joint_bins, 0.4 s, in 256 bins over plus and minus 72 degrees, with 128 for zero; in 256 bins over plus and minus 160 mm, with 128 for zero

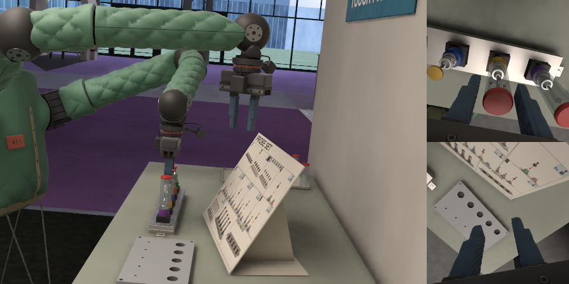R joints 128 25 -125 62 -53 92 126, 952 -247 1182, 0 1 -100, 99 -16 0, 34. L joints 118 23 -109 106 112 -76 94, 690 -45 970, 0 0 -100, 30 -95 0, 42. Torso joints 513. Base. Camera 1300 -1466 1375, -32 93 -19, 94 34 8

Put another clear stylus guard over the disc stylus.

128 128 128 128 128 128 128 79 133 130 130 127 133 123 125 98 128 128 128 128
